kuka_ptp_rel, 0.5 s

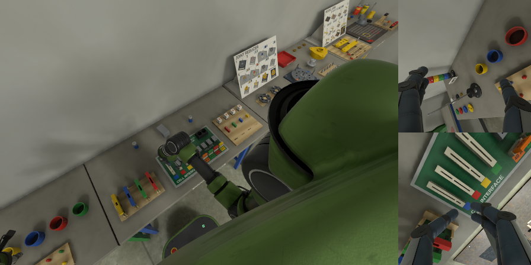R joints -8 -9 112 21 -74 147, 433 -138 109, -9 -3 -100, -75 -66 9, 22, tips 0 -20 146, 12 19 147, -12 19 147. L joints 36 1 120 0 -109 0, 473 511 248, 63 47 -62, -50 -37 -78, 126, tips 0 75 145, 12 -74 147, -12 -74 147. Torso joints 775. Base. Head -37 57. Camera 88 -41 927, 43 -33 -84, -60 -80 0

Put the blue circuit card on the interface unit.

R: PTP_REL {A1 -12.84, A2 11.23, A3 -11.11, A4 7.89, A5 -5.74, A6 -11.83}
R: GRIP(21.4)
L: PTP_REL {A1 0.05, A2 -0.04, A3 0.07, A4 0.02, A5 -0.01, A6 -0.03}
